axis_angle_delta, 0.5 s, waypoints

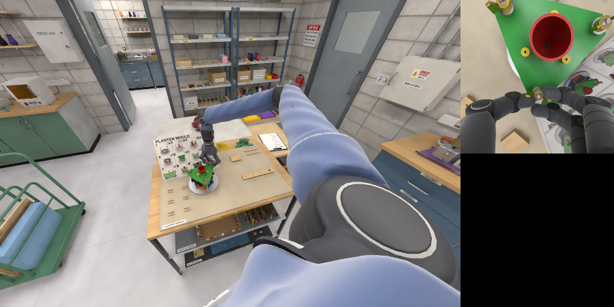R 789 -474 988, 0 0 -100, 94 35 0, 1, tips 0 -15 159, 15 17 161, -15 0 155. Base. Camera 121 -66 1748, 57 -50 -65, -66 -75 0

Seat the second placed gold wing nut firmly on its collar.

position: 0.2 0.1 1.4; rotation: -0.13 -0.07 -0.99 1.1; gripper: 2.5; thumb: 0.0 -1.5 0.0; index: 0.0 1.2 -0.1; middle: 0.0 1.8 0.2
base: 0.0 0.0 0.0
